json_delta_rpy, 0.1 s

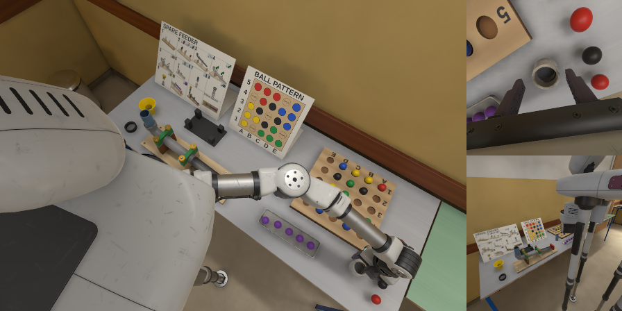R 345 -659 825, 1 1 -100, -50 -87 -2, 68. Base. Camera 129 -273 1770, 42 18 -89, 37 -93 -1

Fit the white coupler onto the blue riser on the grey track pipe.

{"arm": {"position": {"x": -1.1, "y": 0.7, "z": -10.9}}}
